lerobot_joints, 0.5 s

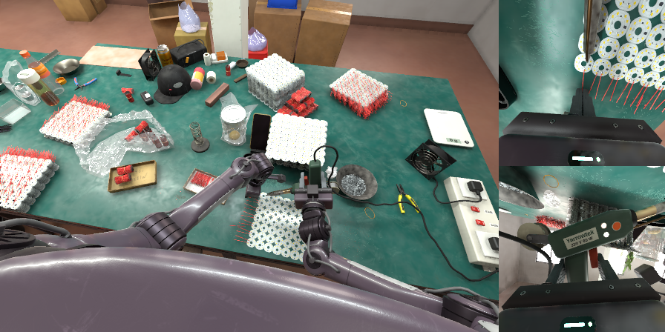R joints 19 30 -83 82 61 -23 27, 531 -118 902, 97 3 -23, -9 96 -26, 54. L joints 20 1 -31 57 -19 -78 142, 487 90 770, -1 16 -99, -100 -9 -1, 0. Torso joints 870. Base. Head 12 58. Camera 123 13 1566, 52 11 -85, 21 -98 0
{"right_j1.pos": 18.9, "right_j2.pos": 29.6, "right_j3.pos": -82.9, "right_j4.pos": 81.8, "right_j5.pos": 60.8, "right_j6.pos": -22.7, "right_j7.pos": 26.6, "right_grip.pos": 49, "left_j1.pos": 20.4, "left_j2.pos": 1.5, "left_j3.pos": -31.2, "left_j4.pos": 57.4, "left_j5.pos": -19.0, "left_j6.pos": -78.4, "left_j7.pos": 142.2, "left_grip.pos": 0, "t1.pos": 870.1, "forward.pos": 0.0, "left.pos": 0.0, "turn_left.pos": 0.0, "pan.pos": 12.0, "tilt.pos": 57.9}

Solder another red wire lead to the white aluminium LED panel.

{"right_j1.pos": 18.8, "right_j2.pos": 30.2, "right_j3.pos": -82.8, "right_j4.pos": 82.1, "right_j5.pos": 60.7, "right_j6.pos": -22.6, "right_j7.pos": 26.7, "right_grip.pos": 41, "left_j1.pos": 20.9, "left_j2.pos": 1.0, "left_j3.pos": -31.7, "left_j4.pos": 56.2, "left_j5.pos": -18.5, "left_j6.pos": -78.1, "left_j7.pos": 142.2, "left_grip.pos": 14, "t1.pos": 870.2, "forward.pos": 0.0, "left.pos": 0.0, "turn_left.pos": 0.0, "pan.pos": 11.9, "tilt.pos": 57.9}
